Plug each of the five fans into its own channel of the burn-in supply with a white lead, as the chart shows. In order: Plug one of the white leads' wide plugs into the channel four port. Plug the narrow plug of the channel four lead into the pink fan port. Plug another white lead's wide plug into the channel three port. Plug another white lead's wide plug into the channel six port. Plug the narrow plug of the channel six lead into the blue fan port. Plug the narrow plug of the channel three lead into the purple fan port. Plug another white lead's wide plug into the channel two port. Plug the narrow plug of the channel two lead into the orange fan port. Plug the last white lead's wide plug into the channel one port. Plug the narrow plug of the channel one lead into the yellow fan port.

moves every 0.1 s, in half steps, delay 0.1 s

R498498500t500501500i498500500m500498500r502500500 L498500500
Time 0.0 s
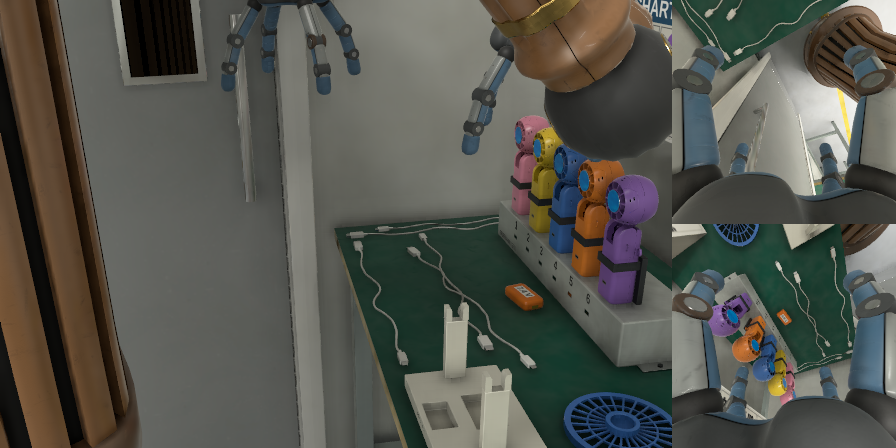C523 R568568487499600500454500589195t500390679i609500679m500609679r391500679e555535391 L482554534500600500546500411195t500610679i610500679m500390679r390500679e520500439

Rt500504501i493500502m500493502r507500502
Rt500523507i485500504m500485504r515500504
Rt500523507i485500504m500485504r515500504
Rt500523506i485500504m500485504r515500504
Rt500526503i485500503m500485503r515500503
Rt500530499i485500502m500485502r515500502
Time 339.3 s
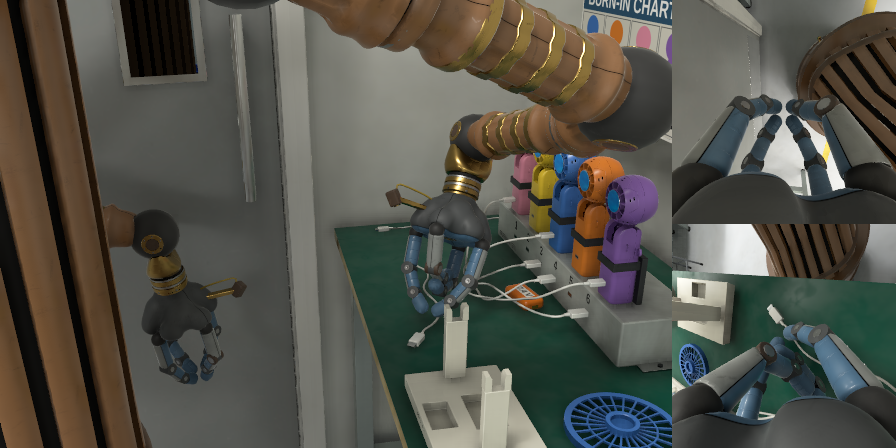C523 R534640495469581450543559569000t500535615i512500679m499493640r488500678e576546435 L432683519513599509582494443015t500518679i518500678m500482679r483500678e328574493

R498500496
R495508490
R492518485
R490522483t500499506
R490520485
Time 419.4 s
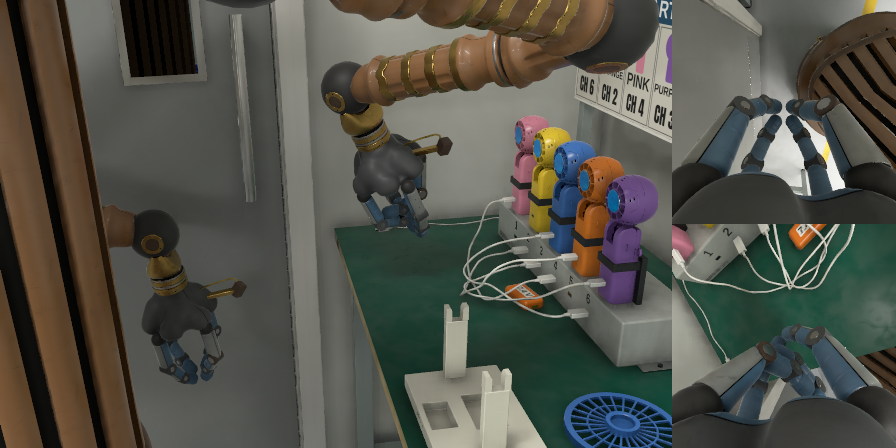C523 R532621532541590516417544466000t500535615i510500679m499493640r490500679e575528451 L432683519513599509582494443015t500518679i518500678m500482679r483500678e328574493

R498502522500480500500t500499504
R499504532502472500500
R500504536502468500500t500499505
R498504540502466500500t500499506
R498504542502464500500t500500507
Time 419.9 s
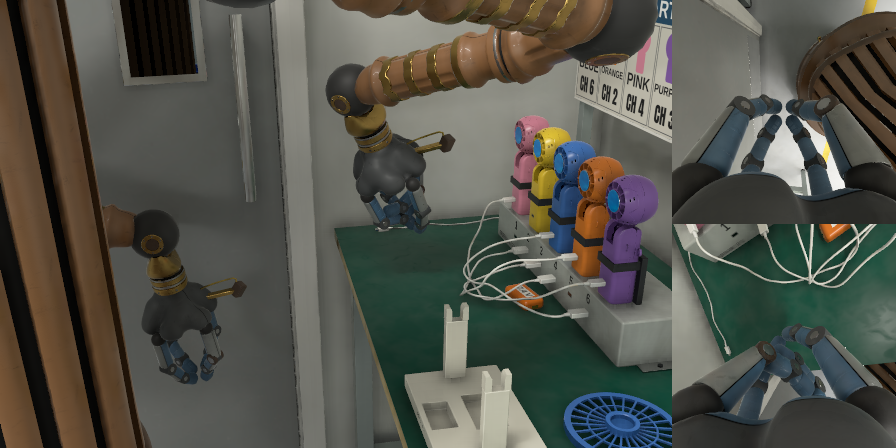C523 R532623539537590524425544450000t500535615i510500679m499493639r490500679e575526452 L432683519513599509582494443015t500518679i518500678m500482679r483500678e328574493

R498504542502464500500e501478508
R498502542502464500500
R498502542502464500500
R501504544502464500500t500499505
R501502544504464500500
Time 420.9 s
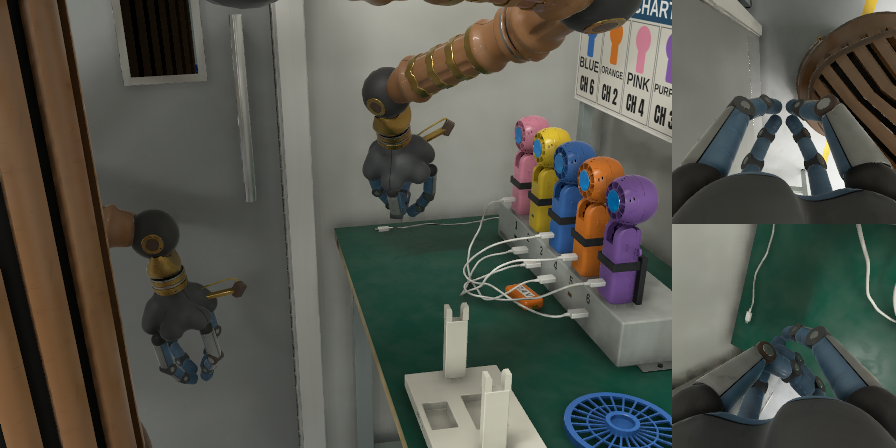C523 R531626566515589543474546415000t500535615i510500679m499493639r490500679e573518458 L432683519513599509582494443015t500518679i518500678m500482679r483500678e328574493

R503542564502470502500
R502546560502476502500
R501540548502482500500t500499505
R502528536502488500500t500499504e471516527
R500514516
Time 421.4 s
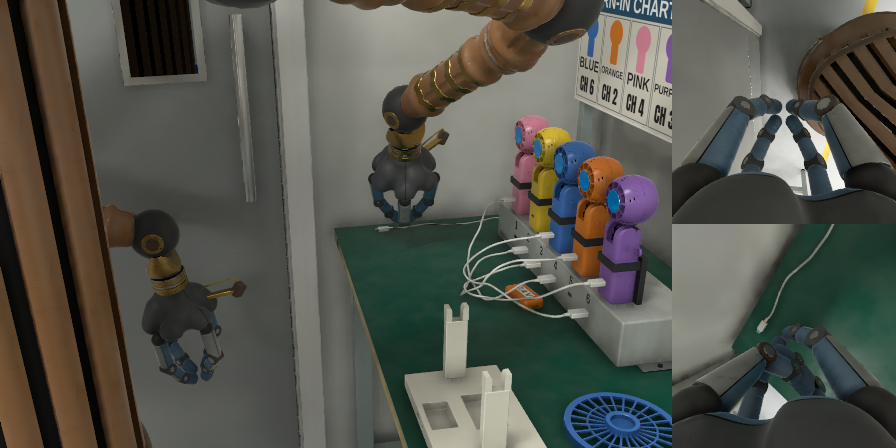C523 R531637583503589546497546411000t500535615i510500679m499493640r490500679e564523467 L432683519513599509582494443015t500518679i518500678m500482679r483500678e328574493

R500502502502498500500t500499505
Rt500499506
Rt500500507
R498500500
R500504516500498500500
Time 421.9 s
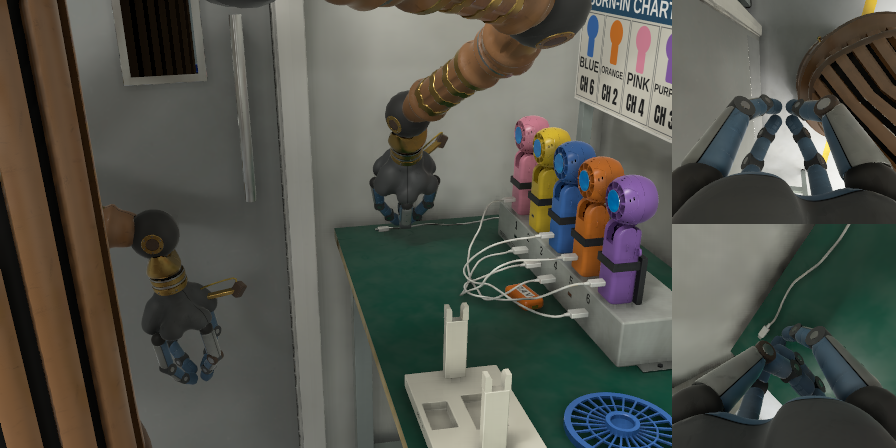C523 R531639586501588547499547412000t500535615i510500679m499493639r490500679e563524469 L432683519513599509582494443015t500518679i518500678m500482679r483500678e328574493

R499510532500494500500
R500512538500492500500t500499505
R502512536500492500500t500498504
R501512526
R499510514502498500500t500499505
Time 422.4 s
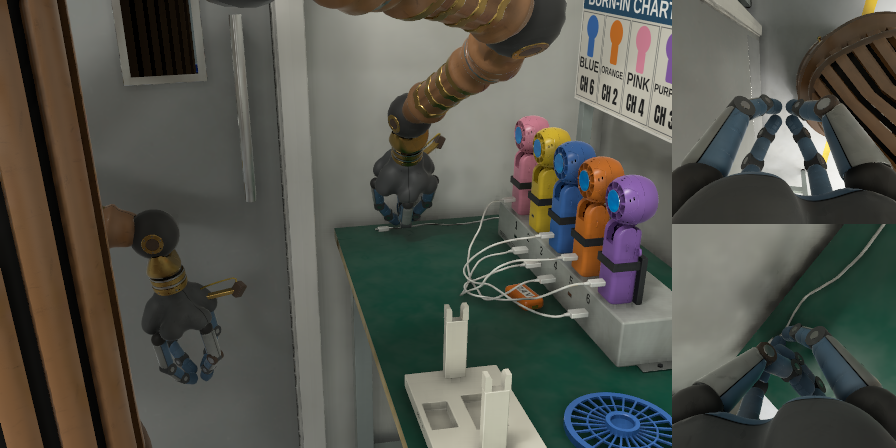C523 R531642594498589546504546411000t500535615i510500679m499493640r490500679e556528474 L432683519513599509582494443015t500518679i518500678m500482679r483500678e328574493

R500510504502498500500t500500506
R500510498t500500507
R498510496
R498508496
R495508494t500499507
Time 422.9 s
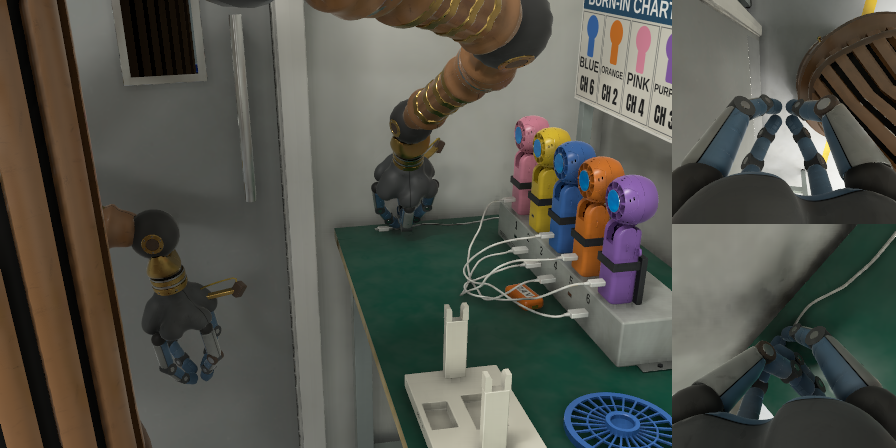C523 R531645597498589546505546412000t500535615i509499678m499493639r490500679e553531476 L432683519513599509582494443015t500518679i518500678m500482679r483500678e328574493

R495508488t500499505
R488506479500502500500r500502500e506494497
R478506466498506500500r499504500e510488495
R469504453498508500500r497506501e517490488
R464504442498508500500t500499506r495507502e520494484
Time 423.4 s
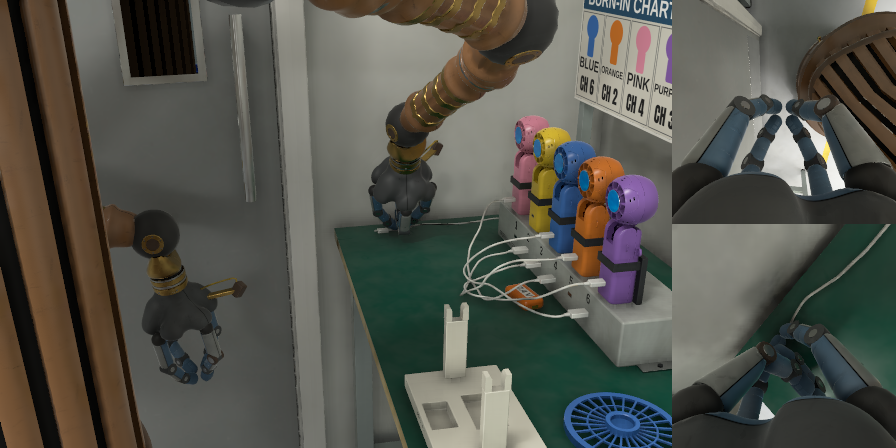C523 R529646593499588547503547412000t500535615i511494679m499493640r492499678e555529475 L432683519513599509582494443015t500518679i518500678m500482679r483500678e328574493

R463504436496508502500t500499507r493507503e522496480
R469506433496508502500r491506504
R477506432496506500500r491505505
R482506429496504500500r492504504
R488506427496502500500t500499505r493504504
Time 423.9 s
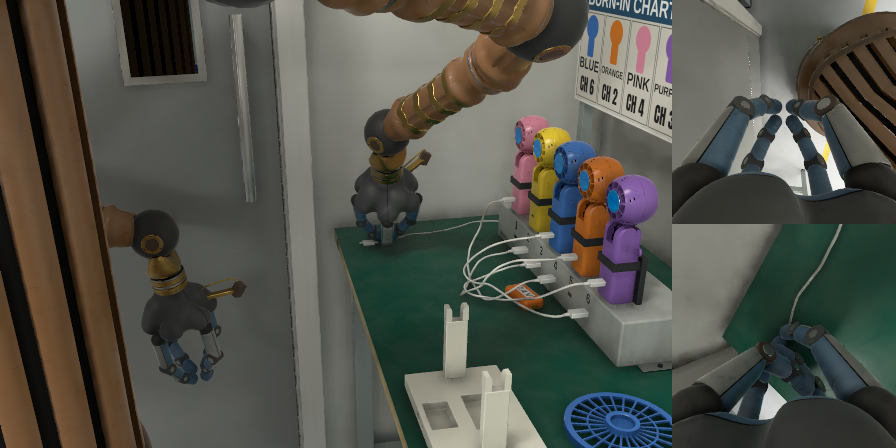C523 R522645578502589546497546411000t500535615i509496679m499493640r491500678e563528468 L432683519513599509582494443015t500518679i518500678m500482679r483500678e328574493

R494508424494502501500t500499504
R498508426r496506503
R500508426t500499505r497508502
R500508426496500500500t500499506r499510501
R502508425494500501500t500500507r500510500
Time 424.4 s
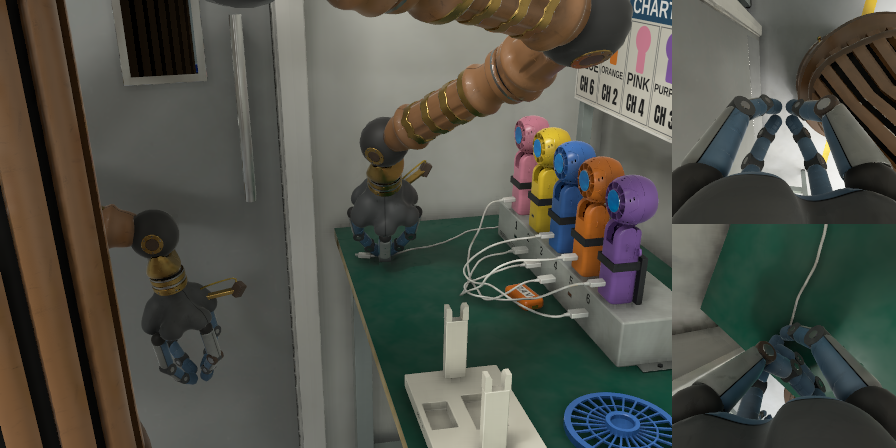C523 R520645559503589545495545411000t500535614i509497678m499493639r489497680e571528457 L432683519513599509582494443015t500518679i518500678m500482679r483500678e328574493

R504508425r501510499
R504508425
R506506427494502499500r499510499
R508506427t500499505r496508500
R510506428496502500500r494507501
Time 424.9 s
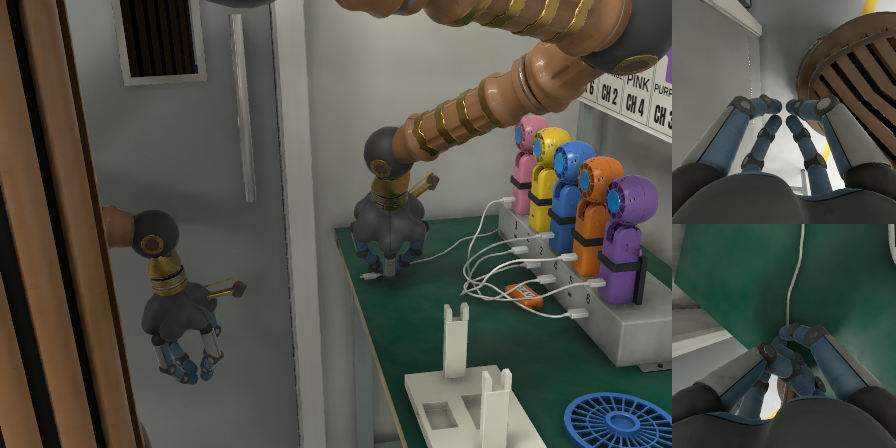C523 R521645541503591542495542410000t500535615i509496678m499493640r492501678e579528445 L432683519513599509582494443015t500518679i518500678m500482679r483500678e328574493

R510508428496502500500r492504503
R512508428496502500500r494500504
R512506428496502500500t500499506r499498502
R514506428494504501500t500499507r504499500
R514506428r506502499
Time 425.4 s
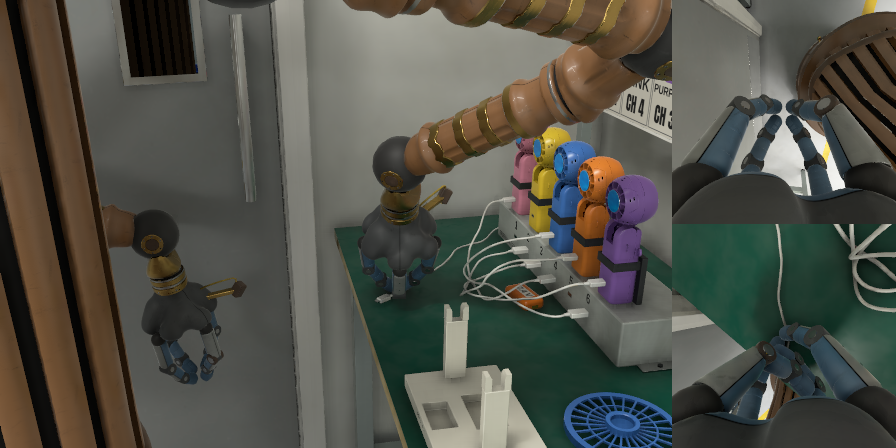C523 R524646523503591541494541409000t500535615i508496678m499493639r489498679e585527431 L432683519513599509582494443015t500518679i518500678m500482679r483500678e328574493

R517506430496502498500r506505498
R518506428r504508499
R521506429496504500500t500499505r502510500
R523506429t500499504r499510500
R523506429496504500500r497510501
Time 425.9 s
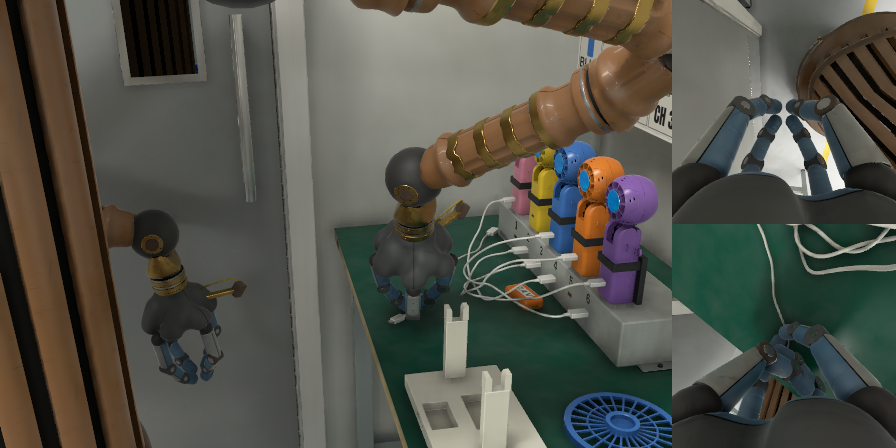C523 R529646505504592539491539408000t500535615i509495678m499493640r493498678e589525417 L432683519513599509582494443015t500518679i518500678m500482679r483500678e328574494

R521504431t500499505r494510501
R520492440t500499506r494508501
R515478454498504498500t500500507r494507501
R507466491498512498500r496499501
R501462524500520500500r501494500
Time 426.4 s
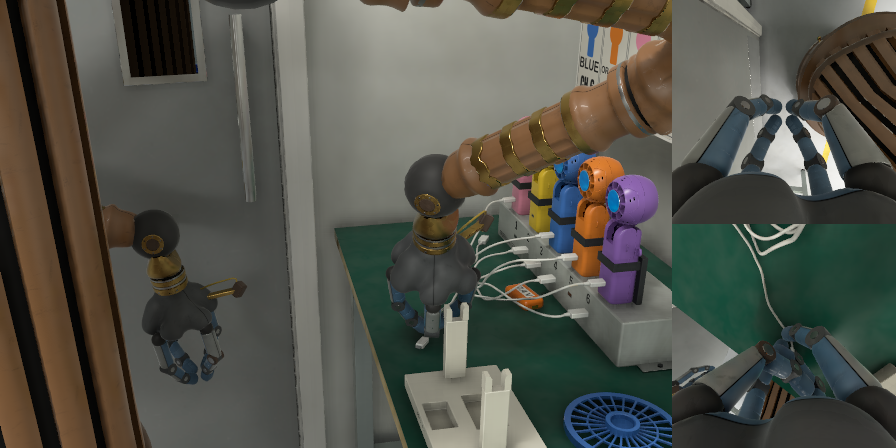C523 R534643489505593538489538408000t500535615i509500679m499493639r488508679e592520403 L433683519513599509582494443015t500518679i518500678m500482679r483500678e328575494

R495464545500528500500t500499507r503493500
R494468553500534498500t500499505
R496470557502536498500e485540544
R496470559502538498500
R496470559502538498500
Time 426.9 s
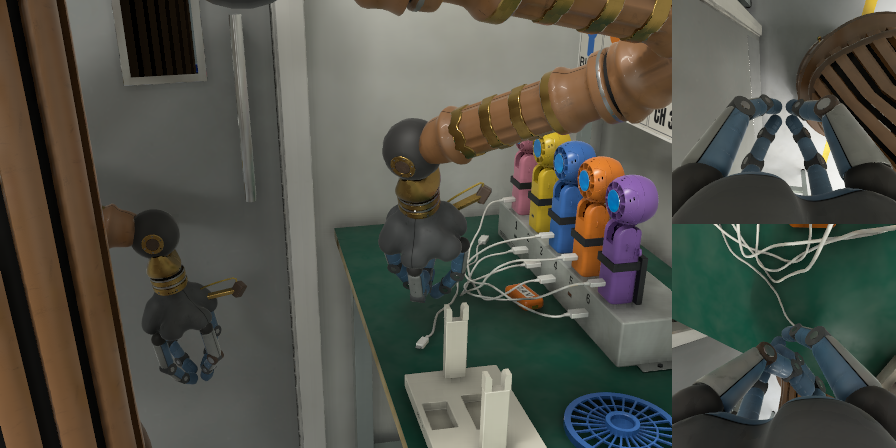C523 R534634501515592535465538415000t500535615i509500679m499493640r489501679e591525411 L432683519513599509582494443015t500518679i518500678m500482679r483500678e328574493

R494470559504536496500t500499506r501499500
R494472557504536496500t500499507
R496472557502536498500
R498472555502534498500
R497476549504530498500
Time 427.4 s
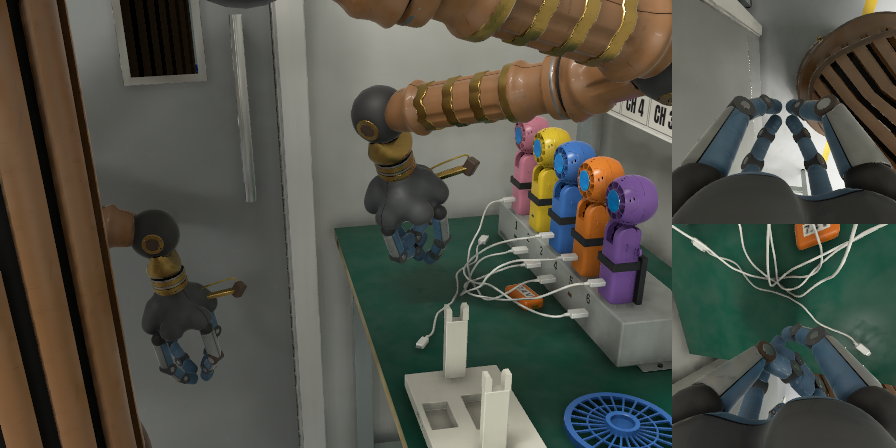C523 R533626517528592529438540433000t500535615i509500679m499493639r490500679e585533427 L432683519513599509582494443015t500518679i518500678m500482679r483500678e328574493

R496480537504524498500t500499505
R497484526502518498500t500499504
R497492512500510498500
Rt500499505
R502498496502500500500t500499506
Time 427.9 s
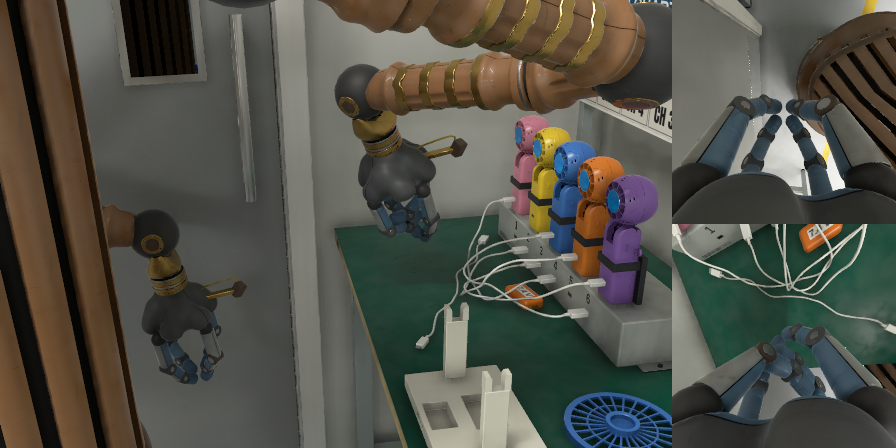C523 R533621527534591523426541447000t500535615i509500679m499493640r490500679e580536437 L432683519513599509582494443015t500518679i518500678m500482679r483500678e328574493

R502498496t500500507
R500500500500502500500
R504502520500508498500
R510506539502516498500t500499507
R516508557502524496500t500499505
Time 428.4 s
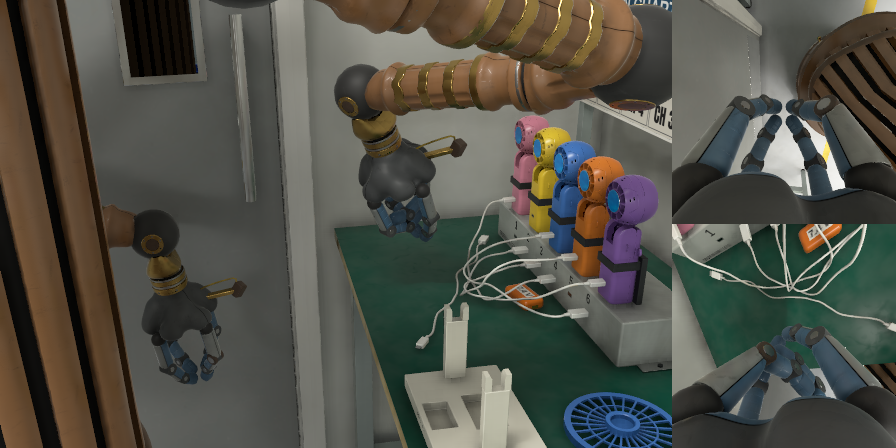C523 R534622529535591523424542450000t500535615i509500679m499493640r490500679e579536439 L432683519513599509582494443015t500518679i518500678m500482679r483500678e328574493

R519508568502528496500
R520508574502530496500
R520508576503532494500
R522510578503532494500t500499506
R523510580504532496500t500499507
